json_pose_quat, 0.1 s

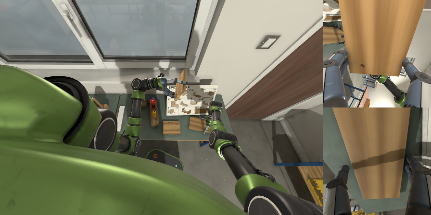R 540 -202 25, -1 0 -100, 98 20 0, 126, tips 0 -75 146, 12 74 147, -12 74 147. L 486 85 457, 25 -93 -28, 6 -27 96, 113, tips 0 63 146, 12 -67 147, -12 -66 147. Base. Camera 93 26 955, 43 19 -88, 40 -92 0
{"right": {"position": [0.540, -0.202, 0.025], "rotation": [0.002, -0.633, -0.774, 0.001], "gripper": 0.126, "thumb": [0.000, -0.075, 0.146], "index": [0.012, 0.074, 0.147], "middle": [-0.012, 0.074, 0.147]}, "left": {"position": [0.486, 0.085, 0.457], "rotation": [0.596, 0.792, 0.102, 0.083], "gripper": 0.113, "thumb": [0.000, 0.063, 0.146], "index": [0.012, -0.067, 0.147], "middle": [-0.012, -0.066, 0.147]}, "base": [0.000, 0.000, 0.000]}

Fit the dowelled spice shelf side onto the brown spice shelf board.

{"right": {"position": [0.540, -0.202, 0.016], "rotation": [0.003, -0.633, -0.774, 0.002], "thumb": [0.000, -0.074, 0.146], "index": [0.012, 0.074, 0.146], "middle": [-0.012, 0.073, 0.147]}, "left": {"rotation": [0.596, 0.792, 0.101, 0.084], "gripper": 0.098, "thumb": [0.000, 0.018, 0.145], "index": [0.012, -0.026, 0.148], "middle": [-0.012, -0.026, 0.148]}}
